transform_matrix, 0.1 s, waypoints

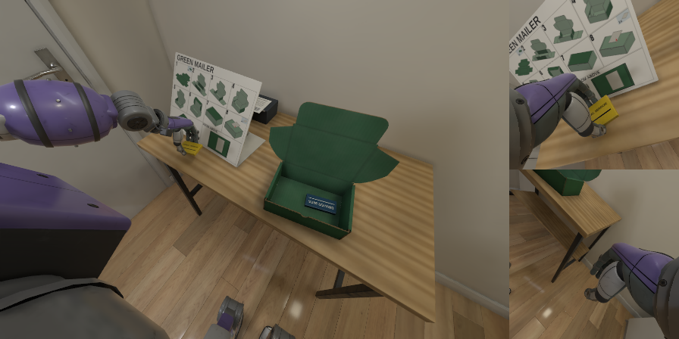R 104 -448 851, 0 0 -100, 98 18 0, 31, tips 15 24 124, 20 70 126, 4 69 125, -12 70 122. L 455 426 884, 0 0 -100, -100 -3 0, 47, tips 15 -12 124, 21 -74 126, 4 -74 125, -13 -72 121. Base. Head 25 52. Camera 155 32 1306, 56 26 -79, 42 -91 0
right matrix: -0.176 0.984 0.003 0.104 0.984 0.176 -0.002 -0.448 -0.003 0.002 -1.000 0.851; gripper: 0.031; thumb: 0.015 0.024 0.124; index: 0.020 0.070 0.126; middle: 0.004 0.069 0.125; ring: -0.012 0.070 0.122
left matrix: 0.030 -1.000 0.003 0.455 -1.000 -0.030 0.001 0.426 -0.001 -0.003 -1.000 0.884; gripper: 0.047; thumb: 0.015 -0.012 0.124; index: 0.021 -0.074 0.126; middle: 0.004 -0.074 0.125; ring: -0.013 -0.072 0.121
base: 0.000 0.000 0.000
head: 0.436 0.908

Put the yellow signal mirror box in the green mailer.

right matrix: -0.176 0.984 0.003 0.104 0.984 0.176 -0.002 -0.449 -0.002 0.002 -1.000 0.850
left matrix: 0.038 -0.999 0.000 0.451 -0.999 -0.038 0.000 0.375 0.000 0.000 -1.000 0.889; gripper: 0.033; thumb: 0.016 -0.027 0.123; index: 0.021 -0.064 0.124; middle: 0.004 -0.069 0.124; ring: -0.013 -0.071 0.121
head: 0.419 0.908
